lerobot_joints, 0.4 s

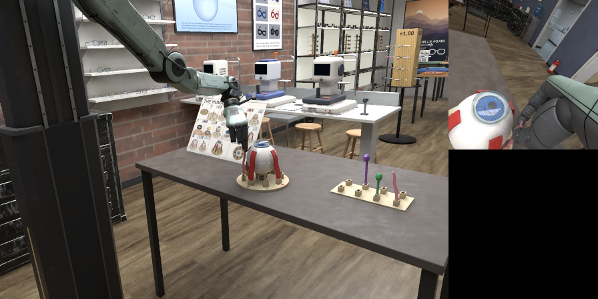R joints -87 41 39 -30 -107 142, 227 544 952, 14 4 -99, 58 -81 5, 1, tips 20 41 148, 22 67 151, 8 54 76, -13 51 68. Torso joints 832. Base. Camera 864 -506 1314, -55 78 -29, 83 56 -4
{"j1.pos": -87.4, "j2.pos": 41.2, "j3.pos": 38.8, "j4.pos": -30.1, "j5.pos": -107.5, "j6.pos": 142.3, "grip.pos": 1, "thumb_x.pos": 20.0, "thumb_y.pos": 40.9, "thumb_z.pos": 148.2, "index_x.pos": 22.1, "index_y.pos": 67.1, "index_z.pos": 150.6, "middle_x.pos": 7.8, "middle_y.pos": 54.5, "middle_z.pos": 75.9, "ring_x.pos": -13.4, "ring_y.pos": 51.4, "ring_z.pos": 67.6, "t1.pos": 832.5, "forward.pos": 0.0, "left.pos": 0.0, "turn_left.pos": 0.0}

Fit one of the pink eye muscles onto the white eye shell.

{"j1.pos": -87.4, "j2.pos": 41.0, "j3.pos": 39.2, "j4.pos": -30.1, "j5.pos": -107.8, "j6.pos": 142.2, "grip.pos": 0, "thumb_x.pos": 22.8, "thumb_y.pos": 55.7, "thumb_z.pos": 143.4, "index_x.pos": 24.8, "index_y.pos": 51.8, "index_z.pos": 144.2, "middle_x.pos": 7.8, "middle_y.pos": 54.0, "middle_z.pos": 76.0, "ring_x.pos": -13.4, "ring_y.pos": 50.5, "ring_z.pos": 68.0, "t1.pos": 816.1, "forward.pos": -0.1, "left.pos": 0.0, "turn_left.pos": 0.0}
